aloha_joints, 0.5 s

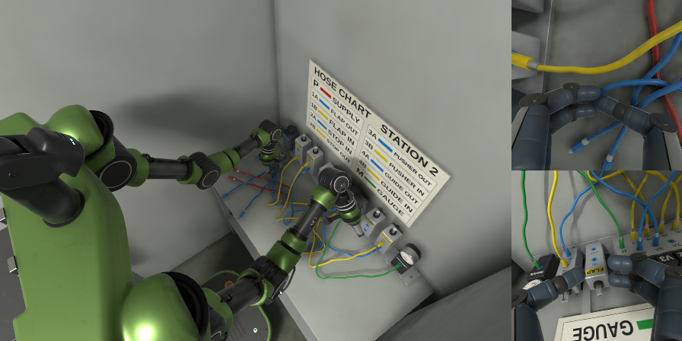R joints -17 27 86 -44 -113 -76, 635 -136 212, 24 0 -97, 17 99 4, 24, tips 0 -21 130, 12 20 130, -12 20 131. L joints 11 29 51 7 -103 -6, 627 292 18, 32 -11 -94, -94 -17 -30, 0, tips 0 7 130, 12 -5 132, -12 -6 132. Torso joints 732. Base. Camera 212 -380 1277, 22 48 -85, 83 -54 -10
[0.199, 0.513, 0.890, 0.128, -1.801, -0.097, 0.00, 0.000, 0.007, 0.130, 0.012, -0.005, 0.132, -0.012, -0.006, 0.132, -0.294, 0.463, 1.507, -0.760, -1.978, -1.326, 0.19, 0.000, -0.021, 0.130, 0.012, 0.020, 0.130, -0.012, 0.020, 0.131, 0.732, 0.000, 0.000, 0.000]

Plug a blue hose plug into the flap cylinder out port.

[0.190, 0.414, 1.098, 0.120, -1.801, -0.067, 0.00, 0.000, -0.002, 0.124, 0.012, 0.002, 0.127, -0.012, 0.001, 0.127, -0.294, 0.463, 1.505, -0.759, -1.977, -1.325, 0.19, 0.000, -0.021, 0.130, 0.012, 0.020, 0.130, -0.012, 0.019, 0.130, 0.732, 0.000, 0.000, 0.000]
